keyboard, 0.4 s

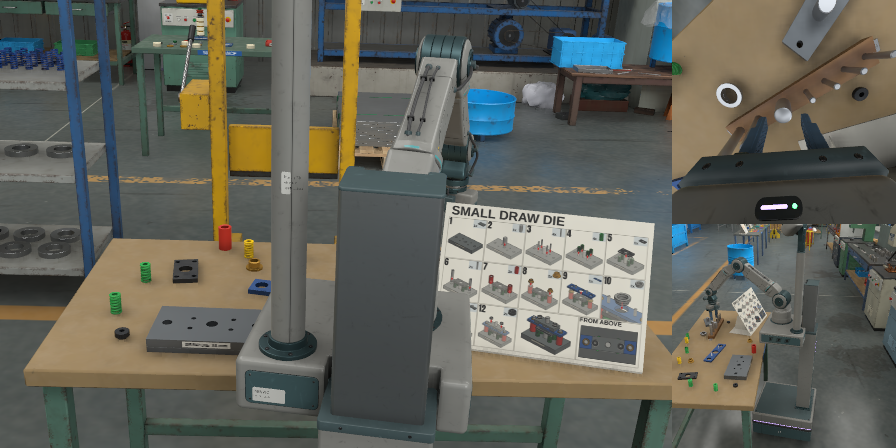R 293 690 1680, 0 100 0, 89 0 -45, 48. Base. Camera 809, 1 37 93, 100 -3 0

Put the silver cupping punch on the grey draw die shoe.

> a1 f6
